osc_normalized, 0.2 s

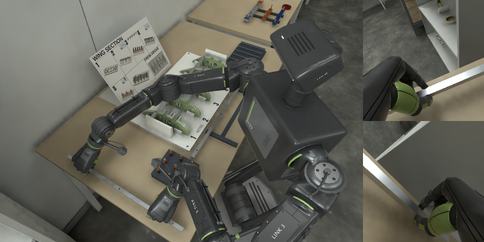R 715 -128 28, 21 -23 -95, 71 70 -1, 1, tips 16 35 124, 19 58 126, 7 43 66, -10 40 59, -21 40 54. L 497 95 29, 22 -22 -95, -71 -71 0, 2, tips 15 -35 124, 16 -59 125, 7 -44 65, -10 -41 57, -22 -41 52. Base. Camera 470 380 884, -16 -60 -78, -97 25 0

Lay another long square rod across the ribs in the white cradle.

[-0.007, 0.005, 0.230, 0.000, 0.000, 0.000, 1.00, 0.001, 0.012, -0.006, 0.000, -0.012, -0.006, 0.000, 0.000, -0.006, 0.000, 0.003, -0.006, -0.002, 0.006, -0.008, -0.004, 0.009, 0.230, 0.000, 0.000, 0.000, 1.00, 0.006, -0.028, -0.013, 0.007, 0.026, -0.018, 0.000, -0.007, -0.008, 0.000, -0.005, -0.006, -0.002, -0.006, -0.005, 0.000, 0.000, 0.000]
